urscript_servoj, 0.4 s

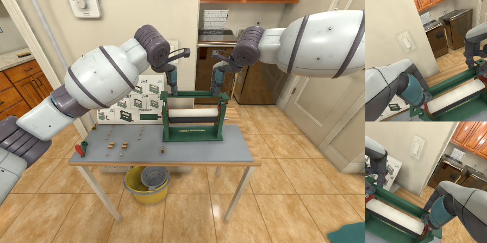R joints 138 50 -110 103 71 -55 66, 825 -199 284, 5 15 -99, 100 -4 5, 0, tips 21 44 152, 24 71 155, 9 56 79. L joints 101 26 -59 98 47 -87 59, 831 -17 290, 4 -17 -99, -100 4 -5, 0, tips 22 -44 152, 24 -72 155, 9 -55 79. Torso joints 443. Base. Head -4 38. Camera 221 -7 591, 78 -6 -62, -8 -100 0
servoj([2.4155, 0.8781, -1.9263, 1.7946, 1.2432, -0.9646, 1.1470]) # right
rq_move(255) # right
set_thumb([0.021, 0.044, 0.152]) # right
set_index([0.024, 0.071, 0.155]) # right
set_middle([0.009, 0.056, 0.079]) # right
servoj([1.7568, 0.4564, -1.0243, 1.7027, 0.8216, -1.5143, 1.0295]) # left
rq_move(255) # left
set_thumb([0.022, -0.044, 0.152]) # left
set_index([0.024, -0.072, 0.155]) # left
set_middle([0.009, -0.055, 0.079]) # left
set_torso([0.443])
set_base([0.000, 0.000, 0.0000])
set_head([-0.0765, 0.6638])

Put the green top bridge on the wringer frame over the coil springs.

servoj([2.4201, 0.8820, -1.9338, 1.8271, 1.1674, -0.9758, 1.1900]) # right
set_thumb([0.025, 0.075, 0.139]) # right
set_index([0.031, 0.037, 0.138]) # right
servoj([1.7280, 0.4744, -1.0164, 1.7342, 0.7911, -1.4650, 1.0427]) # left
set_thumb([0.027, -0.076, 0.139]) # left
set_index([0.031, -0.037, 0.138]) # left
set_base([0.000, 0.000, 0.0002])
